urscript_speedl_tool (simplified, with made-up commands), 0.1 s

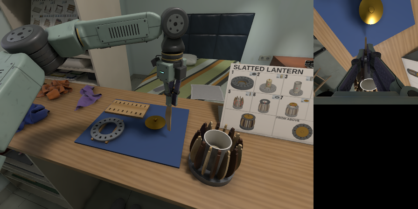R 42 282 433, 0 100 0, 73 0 69, 5. Base. Camera 1265, -1 57 82, 100 2 0

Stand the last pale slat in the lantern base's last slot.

speedl(in_tool([-0.277, 0.008, 0.032, 0.01, -0.03, -0.21]), a=5)
rq_move(255)
set_base([0.000, 0.000, 0.00])
